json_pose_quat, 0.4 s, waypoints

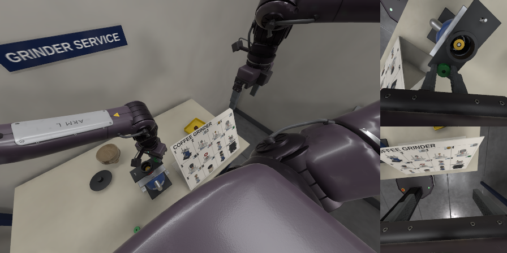R 283 -427 464, 0 0 -100, 0 -100 0, 110. L 406 -86 217, 0 0 -100, 85 52 0, 24. Base. Camera 114 -50 751, 50 -39 -77, -62 -79 0
{"right": {"position": [0.283, -0.427, 0.464], "rotation": [0.001, -1.000, 0.000, 0.001], "gripper": 0.110}, "left": {"position": [0.406, -0.086, 0.217], "rotation": [0.001, -0.488, -0.873, -0.002], "gripper": 0.024}, "base": [0.000, 0.000, 0.000]}

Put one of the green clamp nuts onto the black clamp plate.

{"left": {"position": [0.406, -0.086, 0.213], "rotation": [0.001, -0.834, -0.552, -0.001], "gripper": 0.000}}
